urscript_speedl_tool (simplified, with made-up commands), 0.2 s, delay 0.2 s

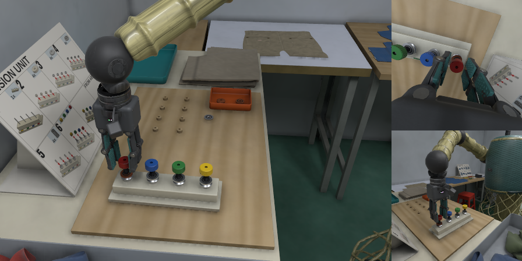R -157 518 624, 0 100 0, -98 0 18, 36. Base. Camera 1426, 0 58 81, 100 0 0

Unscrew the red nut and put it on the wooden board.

speedl(in_tool([0.003, -0.001, -0.001, 0.00, -0.01, -1.55]), a=5)
rq_move(214)
set_base([0.000, 0.000, 0.00])
